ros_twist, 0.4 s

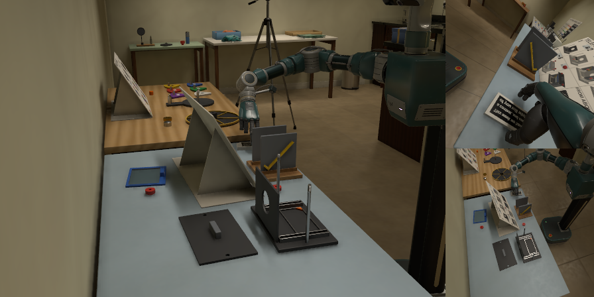R 556 -209 41, 1 1 -100, 2 100 1, 77, tips 15 1 124, 24 93 125, 6 93 125, -10 40 66, -21 39 60. Base. Camera 786 1408 575, -6 -94 -33, -100 8 -2

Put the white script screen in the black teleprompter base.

twist: {linear: {x: 0.001, y: 0.000, z: -0.051}, angular: {x: 0.00, y: 0.00, z: 0.00}}
gripper: {position: 0.078}
thumb: {thumb_x: 0.000, thumb_y: 0.000, thumb_z: 0.000}
index: {index_x: 0.000, index_y: 0.000, index_z: 0.000}
middle: {middle_x: 0.000, middle_y: 0.000, middle_z: 0.000}
ring: {ring_x: 0.000, ring_y: 0.000, ring_z: 0.000}
little: {little_x: 0.000, little_y: 0.000, little_z: 0.000}
cmd_vel: {linear: {x: 0.000, y: 0.000}, angular: {z: 0.000}}
